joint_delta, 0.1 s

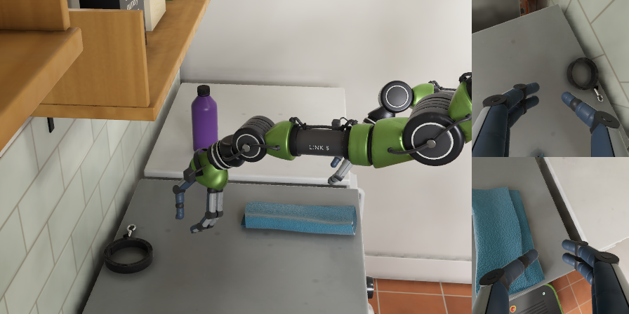R joints 2 -17 110 28 -61 84, 472 -229 92, 45 -29 -84, -28 -94 17, 36, tips 0 -27 145, 12 26 147, -12 26 147. L joints -17 36 46 -3 -28 157, 780 59 132, 35 21 -91, 80 -57 18, 34, tips 0 26 146, 12 -25 147, -12 -25 147. Torso joints 794. Camera 546 1277 970, 10 -87 -49, -99 -11 -1

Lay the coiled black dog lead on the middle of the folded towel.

R559559453523509458501t500500500i500500500m500500500 L500501498501500498501t500500500i500500500m500499500
